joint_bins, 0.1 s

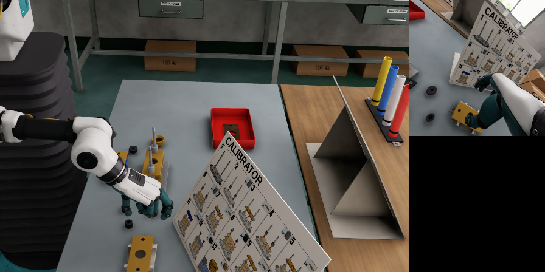R joints 1 64 83 65 -50 -1, 440 -597 920, 0 1 -100, 100 -10 0, 68, tips 15 5 124, 23 89 126, 6 89 125, -10 40 66, -22 39 60. Torso joints 400. Base. Camera 498 -1347 1683, 8 81 -58, 100 -8 3

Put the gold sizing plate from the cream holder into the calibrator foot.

132 124 116 132 129 114 183 128 128 128 128 128 128 128 128 128 128 128 128 128 128 128 128 128 128 128
